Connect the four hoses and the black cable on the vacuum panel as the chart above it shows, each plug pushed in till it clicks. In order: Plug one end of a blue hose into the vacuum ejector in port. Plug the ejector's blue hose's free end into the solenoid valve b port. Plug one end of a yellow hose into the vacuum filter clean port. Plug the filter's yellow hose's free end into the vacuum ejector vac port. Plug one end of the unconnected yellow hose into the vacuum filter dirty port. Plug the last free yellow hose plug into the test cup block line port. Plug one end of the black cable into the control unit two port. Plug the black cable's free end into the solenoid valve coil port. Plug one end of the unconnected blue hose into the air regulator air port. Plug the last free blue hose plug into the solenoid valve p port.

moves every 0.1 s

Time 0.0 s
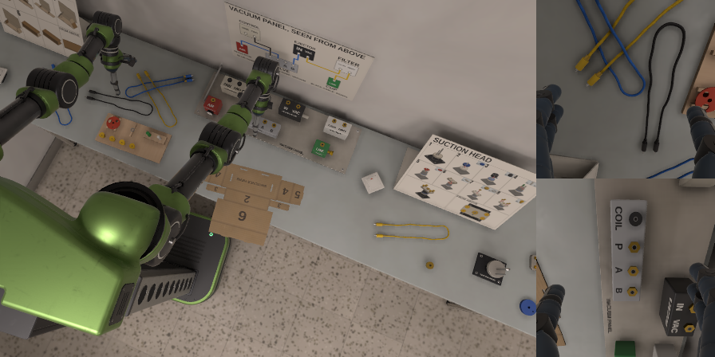C577 R494829382500600500529500596126t500425646i512574647m488574647e466743324 L359829425500600500472500404126t500575645i512426647m488426647e348738363

R499498498 L499498497
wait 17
R500499499502500500500t500501500i500499500m500499500 L500498498501501500500t500499500i500501500m500501500
R502499505508500500500t500509500i500491500m500491500 L504499503503506498500t500491500i500509500m500509500
R505499512516499500500t500512500i500488500m500488500 L508499509507513496500t500488500i500512500m500512500
R506495518527499500500t500511499i500489499m500489499 L513496516510522494500t500489500i500511500m500511500
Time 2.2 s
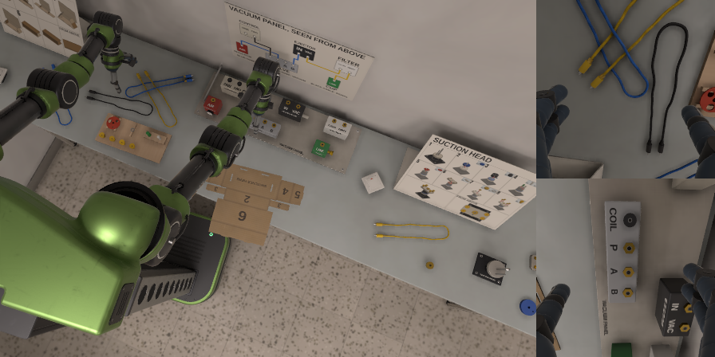C577 R494829384500600506528494596115t500433646i512565647m488565647e466746321 L360829426502600502467503406115t500567646i512434647m488434647e348739363

R506489519535498500500t500510499i500490499m500490499 L517491519513529493500t500489500i500511500m500511500
R504477514540498499500t500511500i500489500m500489500 L520483518514534494500t500489500i500511500m500511500
R501464508542498499500t500512500i500488500m500488500 L521476514515536494500t500489500i500511500m500511500
R496451499543498499500t500512500i500488499m500488499 L520470509515537495500t500489500i500511500m500511500
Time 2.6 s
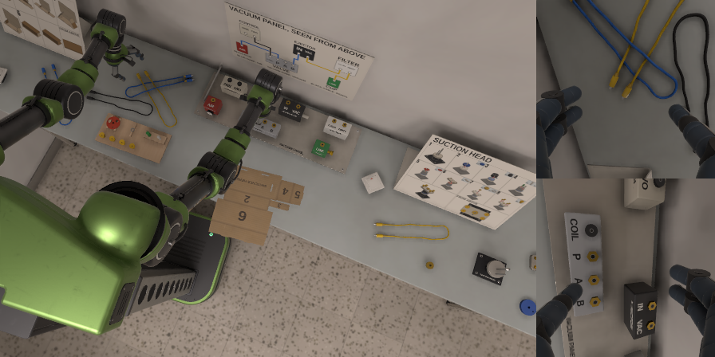C577 R496824390500590544527458587087t500447646i512552647m488552647e461760304 L366825433512598514438518424089t500554646i512448647m488448647e350745357

R492440492543499499500t500512495i500488494m500488494 L520465505515537496500t500489497i500511496m500511496
R488432486544499498500t500512490i500487489m500487489 L518461502516537497500t500489492i500511491m500511491
R486426482543500497500t500513485i500487486m500487486 L518459499516536497500t500488486i500513485m500513485
R484423479543501497500t500511489i500489490m500489490 L517457496517536498500t500488487i500511488m500511488
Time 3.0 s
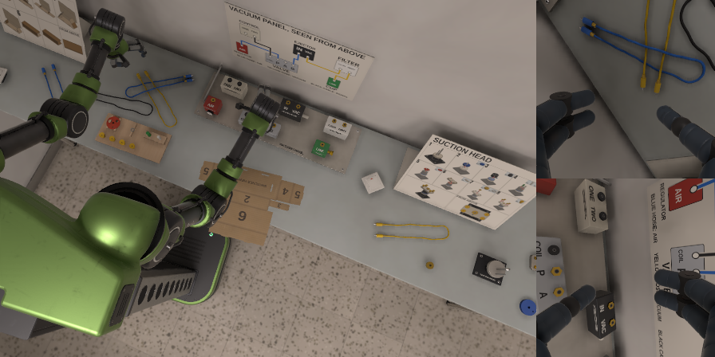C577 R494803388501561580525423559053t500463636i512534636m488534636e452771282 L373814435524594523415532458058t500539638i512464638m488464638e349755346

R483422477542501497500t500511494i500490495m500490495 L517456494518536498500t500489492i500511493m500511493
R483422476540501497500t500510498i500491498m500491498 L516455493519535499500t500490496i500510497m500510497
R483422475539502497500t500506499i500494499m500494499 L516455492519535500500t500491499i500506499m500506499
R482422475538502497500t500506500i500495500m500495500 L515454491520535501500i500505499m500505499
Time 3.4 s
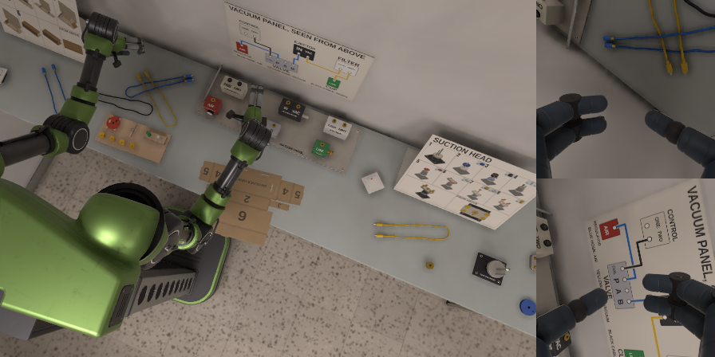C577 R488778382503521598522405520031t500475630i512523631m488523631e442774264 L379800433536589529407537500032t500525630i512476631m488476631e348761336

R482423475537503497500t500503498i500498499m500498499 L515454491521534501500t500495500i500505500m500505500
R482423475536503497500t500510495i500493497m500493497 L515453490521534502500t500494497i500505499m500505499
R482423474535503497500t500503498i500498499m500498499 L515454489521532502500t500498499i500503500m500503500
R483424474534503498500t500507497i500494498m500494498 L512461490518527502500t500494498i500504499m500504499
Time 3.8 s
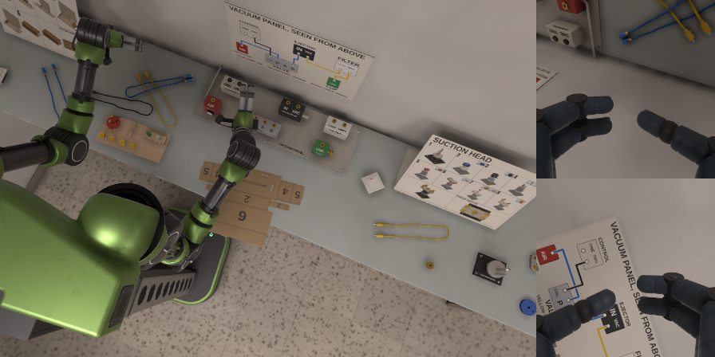C577 R483753375506483598519403482018t500483627i512518629m488518629e433774252 L384785431546582533414531542021t500519628i512481630m488481630e346765329

R484426474533503498500t500500502i500500501m500500501 L509470492514521502500t500501501i500500501m500500501
R486438478528503498500t500497503i500501502m500501502 L505481495
R490453483521502499500 L503491497505506501500
R494472490513501499500 L501497498502502500500
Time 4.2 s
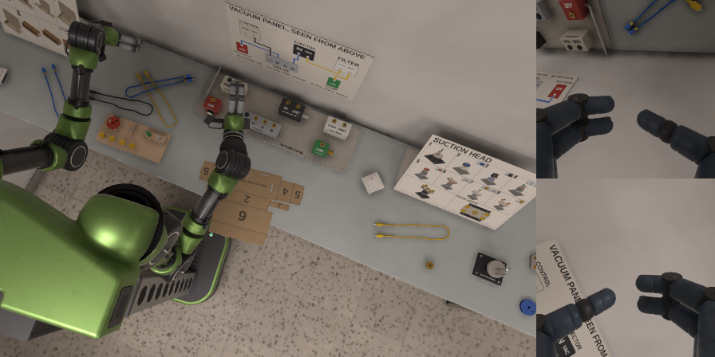C577 R478732367509454588515413453019t500481629i512518630m488518630e428773245 L386777429550579534423523560021t500520629i512481631m488481631e345767326

Ri500501500m500501500 L500499499
R498495497503500500500
hold
hold
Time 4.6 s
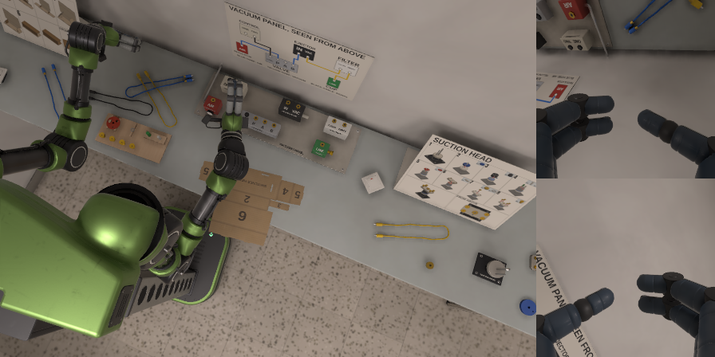C577 R478728366509449585515416448021t500480629i512519630m488519630e427773244 L387777429550579535423522560022t500520629i512481631m488481631e345767326

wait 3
L499499498
hold
hold
R499499498
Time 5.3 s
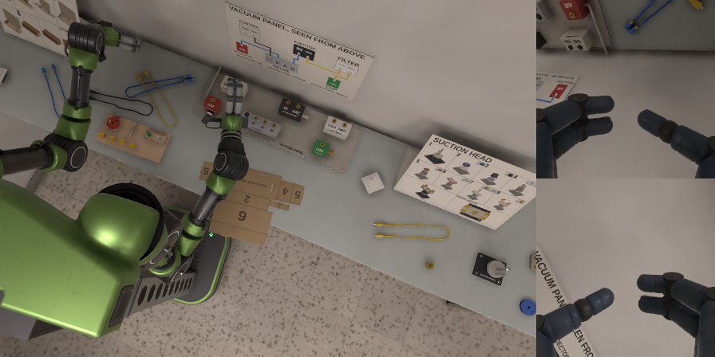C577 R478728366509449585515416448021t500480629i512519630m488519630e427773244 L386777429551579535423523560022t500520629i512481631m488481631e345767325

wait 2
L500499499
hold
R500501499 L500500499
R500504499e501505501 L500504499e500505501
R500510499e501511501 L499510499e500511501
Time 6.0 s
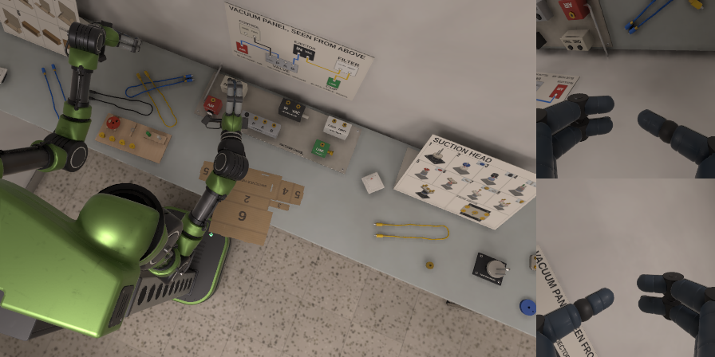C577 R478729366509449585515416448021t500480629i512519630m488519630e427773244 L387778429551579535423523560022t500520629i512481631m488481631e345767325

R499517499e501519501 L499517499e500519501
R499524499e500524500 L499524499e500524500
R499531499e499527499 L500530499e500527499
R500533499e499528498 L500533499e499529498
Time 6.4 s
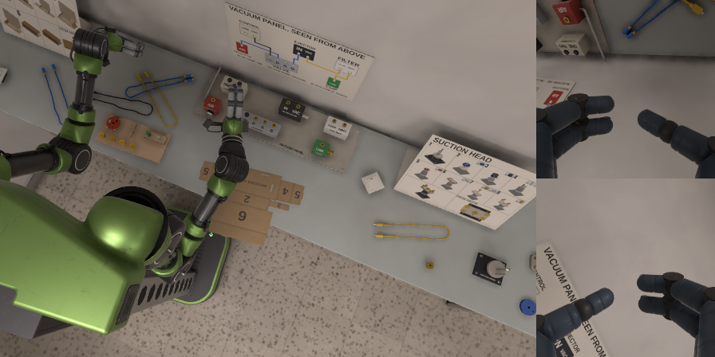C577 R477737366509449585515416448021t500480629i512519630m488519630e427779244 L386786429550579535423523560022t500520629i512481631m488481631e345774325

R500532499e499528499 L500532499e500529499
R500529498e500528500 L500529499e500528500
R499527498e500528500 L499526498e500528501
R499527498e501528500 L499527498e500528501
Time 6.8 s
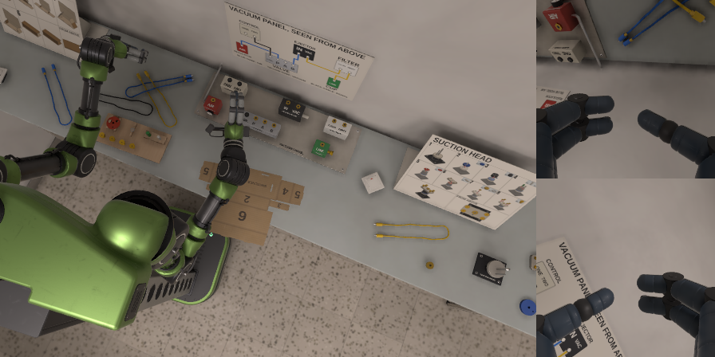C577 R478746366509449585515416448021t500480629i512519630m488519630e427788244 L387795428551579535423523560022t500520629i512481631m488481631e345783325

R499527499e501529500 L499527499e500528501
R499527499e501529501 L500527499e500528501
R500527499e501529501 L500527499e500528501
R500528499e501529501 L500528499e500528501
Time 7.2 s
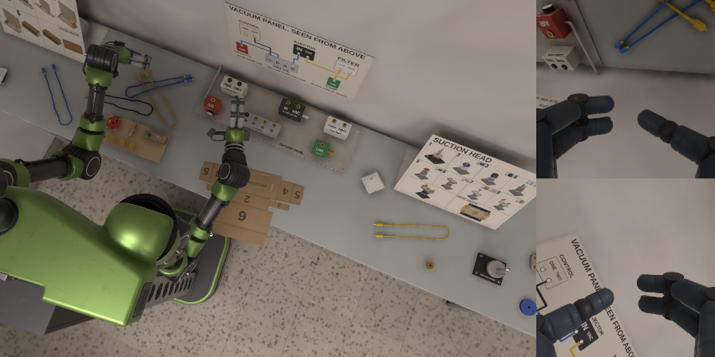C577 R477755366509449585515416448021t500480629i512519630m488519630e427797243 L387804428551579535423523560022t500520629i512481631m488481631e345792325

R500528499e500529501 L499528499e500528501
R500528499e500529500 L499528499e500528501
R499527499e501528500 L499527499e500528501
R499526499e501528501 L500526499e500528501
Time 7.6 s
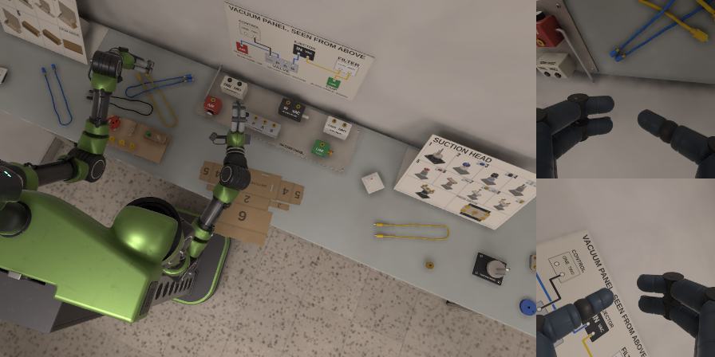C577 R478764366509449585515416448021t500480629i512519630m488519630e427806244 L386813428551579535423523560022t500520629i512481631m488481631e345801325

R499527499e500528500 L500527499e500528501
R500527499e500528500 L500527499e500528501
R500527499e500528500 L500527499e500528501
R500525498e501528501 L500525499e500527501
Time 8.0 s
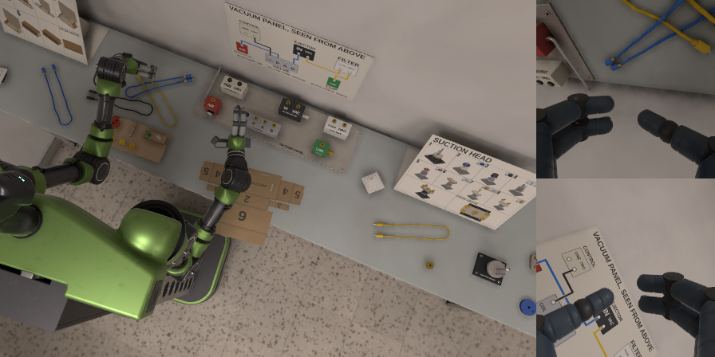C577 R478773366509449585515416448021t500480629i512519630m488519630e427815244 L387822428551579535423523560022t500520629i512481631m488481631e345809325

R499521498e502528502 L499521499e501527503
R499515499e502523502 L499515499e501521503
hold
hold
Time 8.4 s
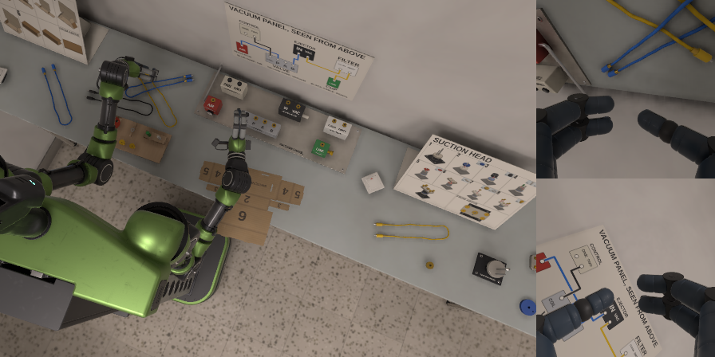C577 R477778366509449585515416448021t500480629i512519630m488519630e427822244 L386827429551579535423523560022t500520629i512481631m488481631e345817325

R500501499
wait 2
L500500499
hold
L502500500500502501500
L507503501499506504500
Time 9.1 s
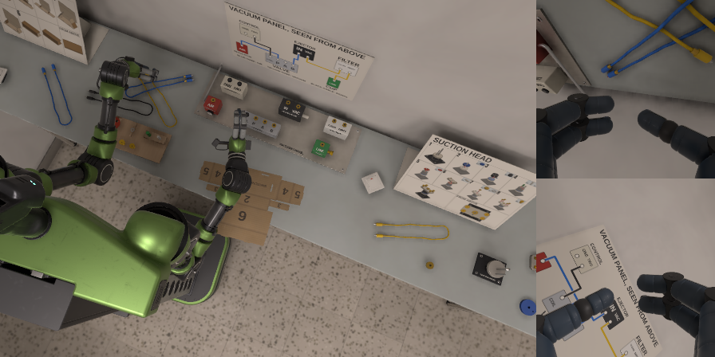C577 R478778366509449585515416448021t500480629i512519630m488519630e427823244 L387827428550579535424522560022t500520629i512481631m488481631e345817326

L515508504498512509500
L524513506497518515500
L531517508497523519500
L536518508497526521500
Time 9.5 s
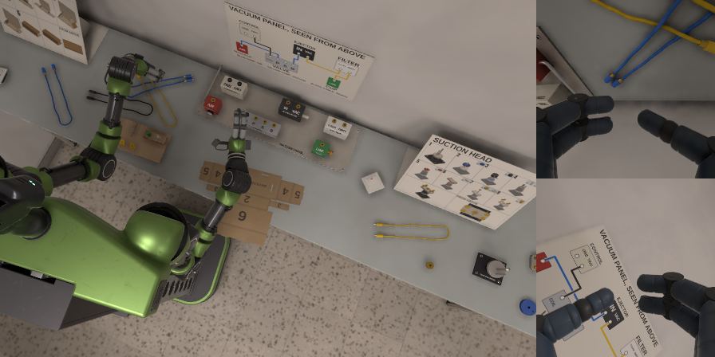C577 R477778366509449585515416448021t500480629i512519630m488519630e427823244 L393831430544586524432515572022t500520629i512481631m488481631e349814330

L537519508496527522500
L537518508496528522500
L537518507496528522500
L536518506497529522500
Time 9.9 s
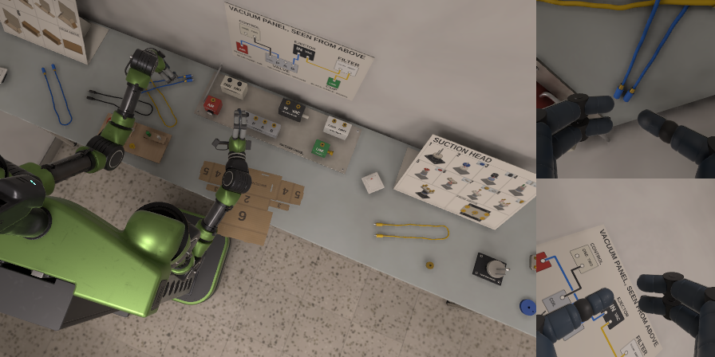C577 R478778366509449585515416448021t500480629i512519630m488519630e427823244 L404837433527596509454505589022t500520629i512481631m488481631e358807339

L534517505498528521500
L528514503498523517500
L521510502499517513500
L512505501499510508500
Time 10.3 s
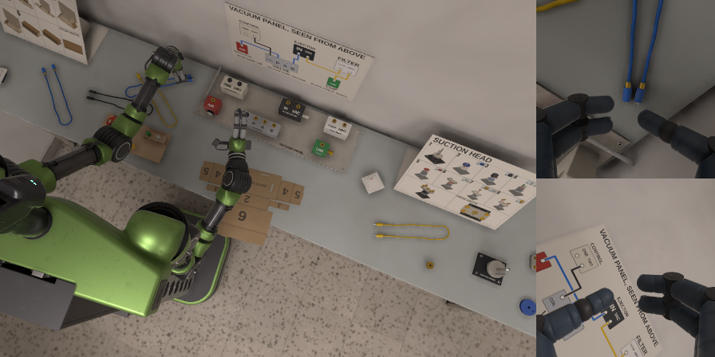C577 R478778366509449585515416448021t500480629i512519630m488519630e427823244 L413842434508600501479501598022t500520629i512481631m488481631e366800344

hold
hold
hold
hold
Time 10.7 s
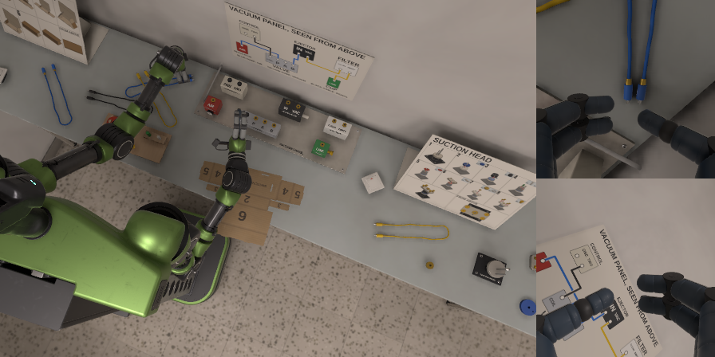C577 R478778366509449585515416448021t500480629i512519630m488519630e427823244 L415843434505600501484500599022t500520629i512481631m488481631e368799345

L495512497501499499500
L491524495501497499500
L488534493501496499500
L487535494500496500500
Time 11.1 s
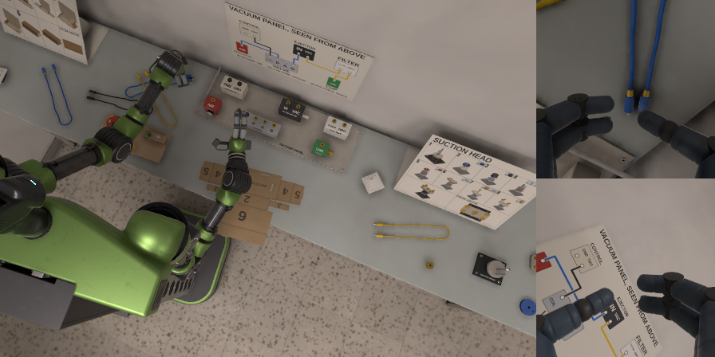C577 R478778366509449585515416448021t500480629i512519630m488519630e427823244 L413850433506600501481500598022t500520629i512481631m488481631e367801343

L490532495500497500500
L494526497
L498518497
L500511495
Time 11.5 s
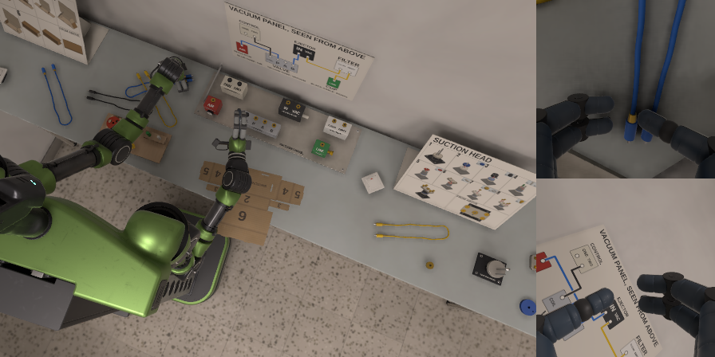C577 R478778366509449585515416448021t500480629i512519630m488519630e427823244 L411858432505600501479500598022t500520629i512481631m488481631e365803341

L502505491
L503502486
L505500483
L505499483
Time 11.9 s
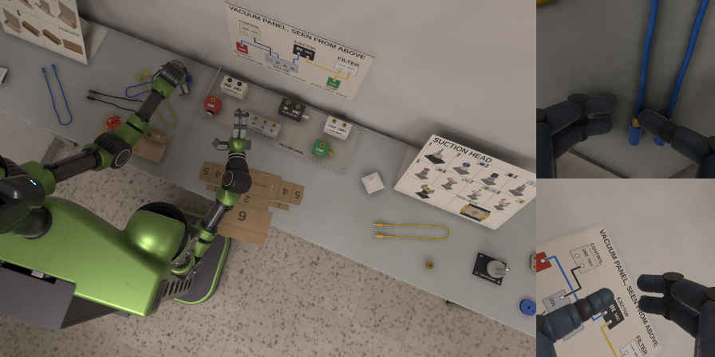C577 R478778366509449585515416448021t500480629i512519630m488519630e427823244 L412859428505600502479500598022t500520629i512481631m488481631e365805339

L504498489
L504496496
L507493503500504500500
L511491507500507500500
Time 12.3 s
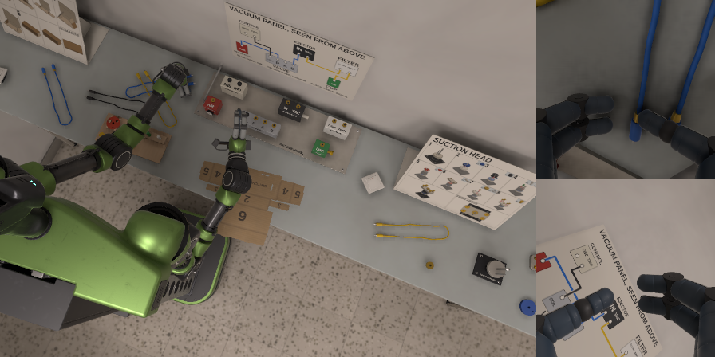C577 R478778366509449585515416448021t500480629i512519630m488519630e427823244 L414858427505600501481500598022t500520629i512481631m488481631e365805338

L510491506500507500500
hold
hold
hold
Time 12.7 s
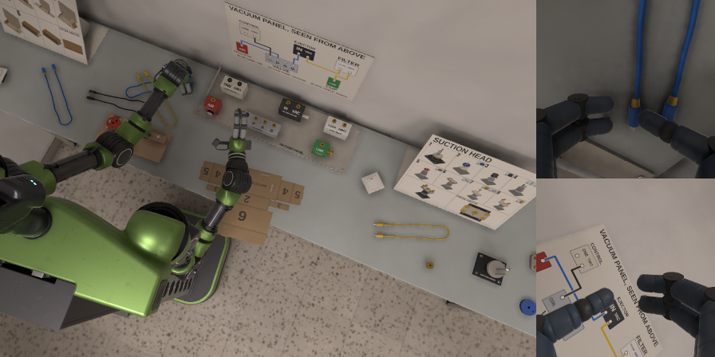C577 R478778366509449585515416448021t500480629i512519630m488519630e427823244 L416857428505600501486500599022t500520629i512481631m488481631e366803339

L499499500
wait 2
L500499504500498500500
L500498508500496500500
L500503508500496500500
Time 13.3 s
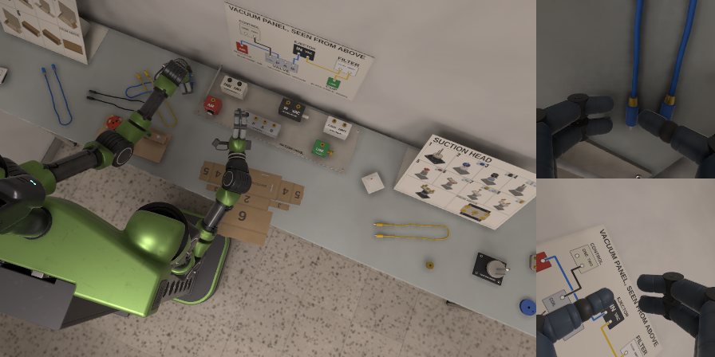C577 R478778366509449585515416448021t500480629i512519630m488519630e427823244 L416857430505600501484500599022t500520629i512481631m488481631e367802340

L500508505
L500509499
L501505495
L501502492
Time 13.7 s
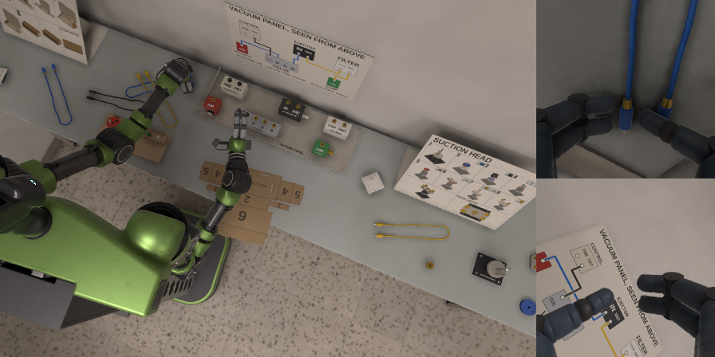C577 R478778366509449585515416448021t500480629i512519630m488519630e427823244 L417859431505600501482500598022t500520629i512481631m488481631e368801341

L501501491
L500503493
L499506495t500496501i500505500m500505500
L499507497t500500501
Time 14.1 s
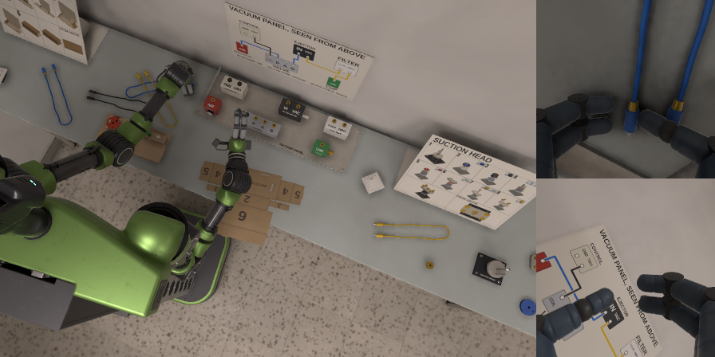C577 R478778366509449585515416448021t500480629i512519630m488519630e427823244 L417860429505600501482500598020t500519629i512482631m488482631e367803340

L499506498t500501500i500506500m500506500
L499505498i500506500m500506500
Li500505500m500506500
Li500505500m500506500
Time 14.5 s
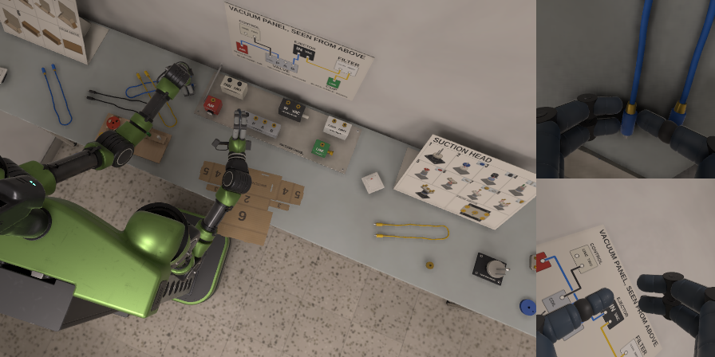C577 R478778366509449585515416448021t500480629i512519630m488519630e427823244 L417861428505600502482499598013t500519628i512489630m488489631e367803340

Li500505500m500506499
Li500505500m500501499
Lt500501501i500499500m500501499
Lt500497499i500500499m500503498
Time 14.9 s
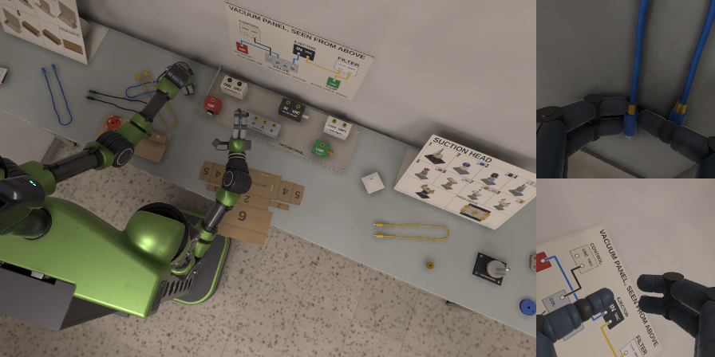C577 R478778366509449585515416448021t500480629i512519630m488519630e427823244 L417861428505600502482499598009t500519628i512494630m488492631e367803340

Lt500493497i500503498m500507497
Lt500491496i500506497m500508496
hold
Li500506497m500508496
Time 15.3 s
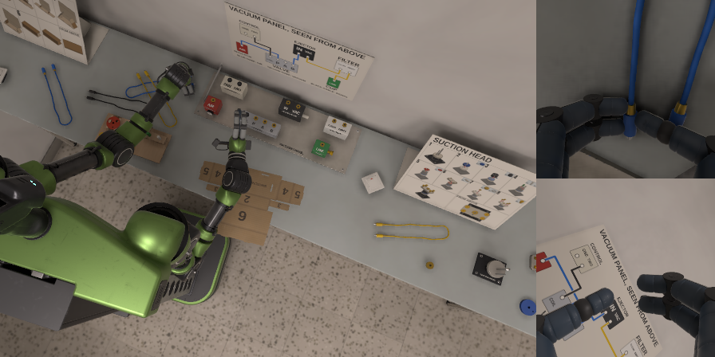C577 R478778366509449585515416448021t500480629i512519630m488519630e427823244 L417861429505600502482499598006t500517627i512494629m488493630e367803340

L499496498
L498488499500499499500
L490478503501496495500
L479468509502493489500
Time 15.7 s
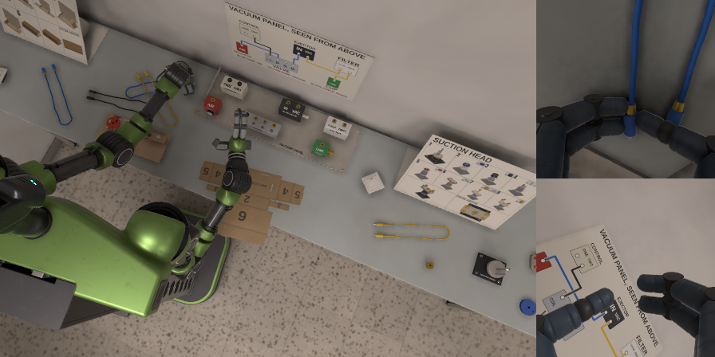C577 R478778366509449585515416448021t500480629i512519630m488519630e427823244 L417859429506600502481500598006t500517627i512494629m488494630e367803339

L464459514504489481500
L453450516505486475500
L446444517507484471500
L443440516508483470500
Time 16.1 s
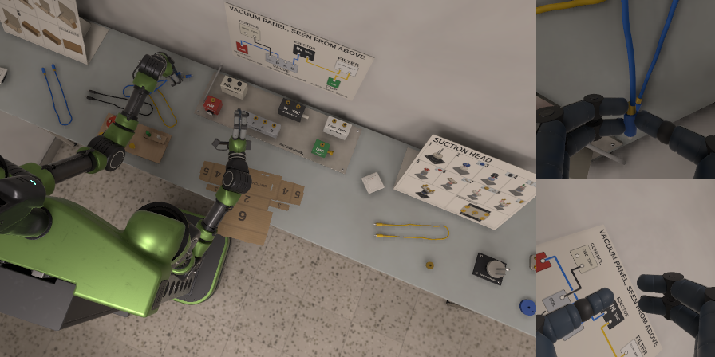C577 R478778366509449585515416448021t500480629i512519630m488519630e427823244 L405844434529595509467501595006t500517627i512494629m488494630e356809337

L442439514508484469500
L443438511509484469500
L443438508509485469500
L444437504510486470500
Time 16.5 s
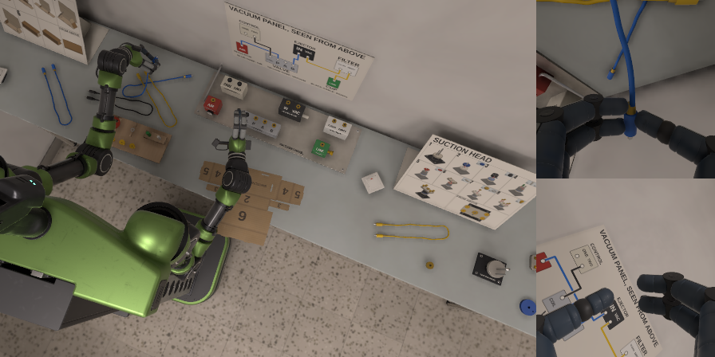C577 R478778366509449585515416448021t500480629i512519630m488519630e427823244 L387825439556579525452506588006t500517627i512494629m488494630e344814333

L446436501510486470500
L447435497511487469500
L449435493511487469500
L450434491511488469500
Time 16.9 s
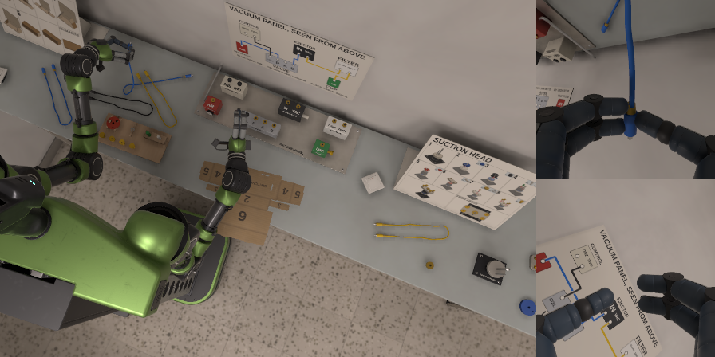C577 R477778366509449585515416448021t500480629i512519630m488519630e427823244 L371804439573554542443514581006t500517627i512494629m488494630e335817328

L451434489511489469500
L452434487511490469500
L454434485511490469500
L455433484511491469500
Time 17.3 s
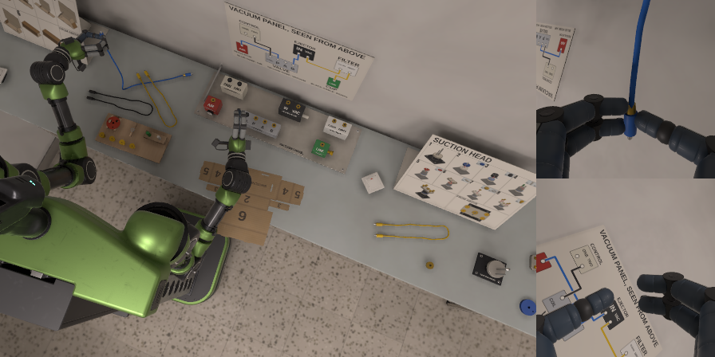C577 R477778366509449585515416448021t500480629i512519630m488519630e427823244 L356783436580522556440525576006t500517627i512494629m488494630e329819323

L457432483511492469500
L459431482512493469500
L464430481512494469500
L469428479512496468500
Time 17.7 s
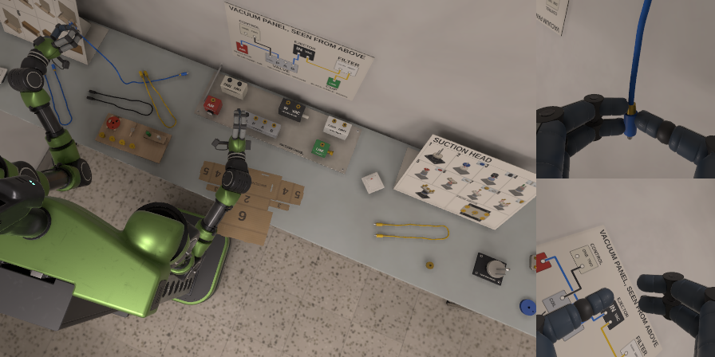C577 R477778366509449585515416448021t500480629i512519630m488519630e427823244 L343761431576488563444536575006t500517627i512494629m488494631e325819321

L480426477513499468500
L493425475514502468500
L508426473514506469500
L520428472514509470500
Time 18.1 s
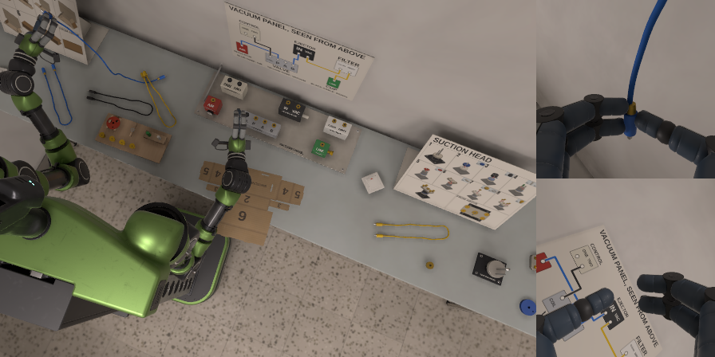C577 R477778366509449585515416448021t500480629i512519630m488519630e427823244 L338737424566454559458542580006t500517627i512494629m488494631e324819321

L529430470514512472500
L534433470514513474500
L531444474512512478500
L525456479509510483500
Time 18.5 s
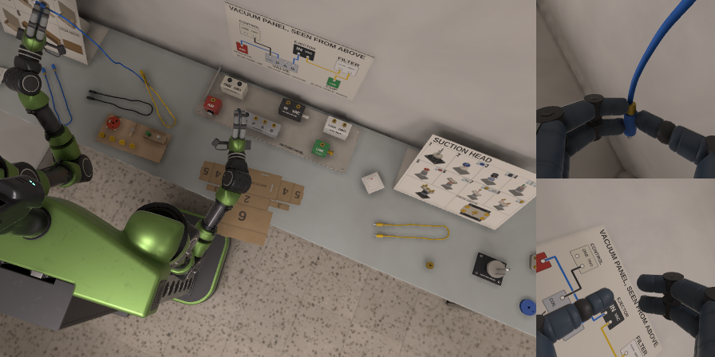C577 R477778366509449585515416448021t500480629i512519630m488519630e427823244 L348715415556429543481539590006t500517627i512494629m488494631e327818326

L515473487
L507486492503503495500
hold
hold
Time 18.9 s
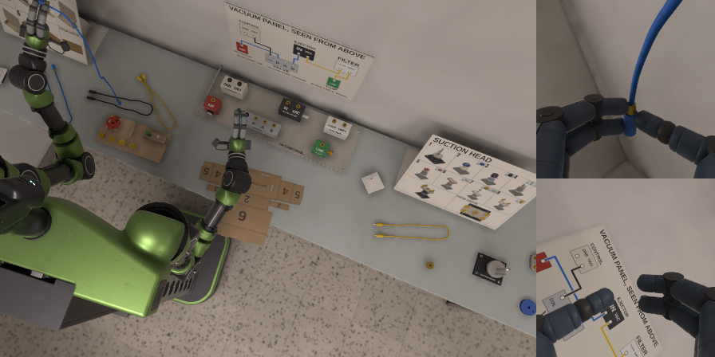C577 R477778366509449585515416448021t500480629i512519630m488519630e427823244 L351708412551422537489536593006t500517627i512494629m488494631e329817328

hold
hold
hold
hold
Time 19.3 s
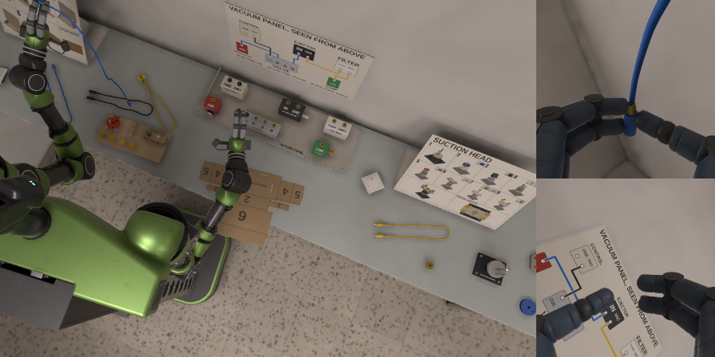C577 R477778366509449585515416448021t500480629i512519630m488519630e427823244 L351708412551422536489536593006t500517627i512494629m488494631e329817327

hold
hold
hold
hold
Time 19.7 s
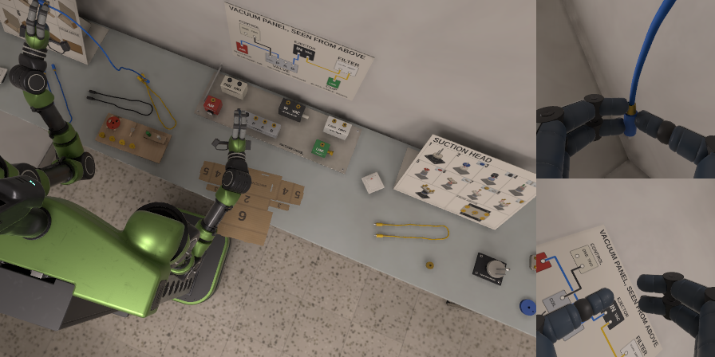C577 R477778366509449585515416448021t500480629i512519630m488519630e427823244 L351708412551422536489536593006t500517627i512494629m488494631e329817327

hold
hold
hold
hold
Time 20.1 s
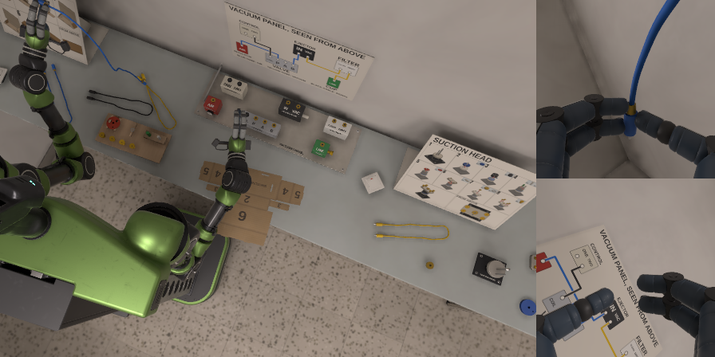C577 R477778366509449585515416448021t500480629i512519630m488519630e427823244 L351708412551422536489536593006t500517627i512494629m488494631e329817327

hold
hold
hold
hold
